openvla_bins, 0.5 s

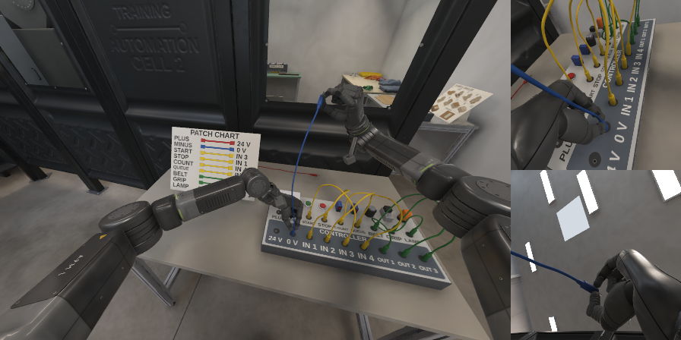R 177 -202 459, -88 -47 9, 1 -20 -98, 2, tips 16 34 107, 18 56 109, 6 45 63, -10 43 56, -22 42 51. L 128 188 571, 16 93 34, -89 29 -35, 0, tips 15 -37 125, 21 -53 126, 6 -45 64, -10 -43 57, -22 -42 52. Base. Head 0 34. Camera 1387, 0 -80 -61

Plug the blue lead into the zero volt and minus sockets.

125 141 136 91 132 107 0 128 128 128 128 128 128 128 128 128 128 128 128 128 128 128 103 97 123 129 123 125 35 127 140 130 125 111 130 128 128 132 128 130 133 128 130 131 128 128 128 128 128
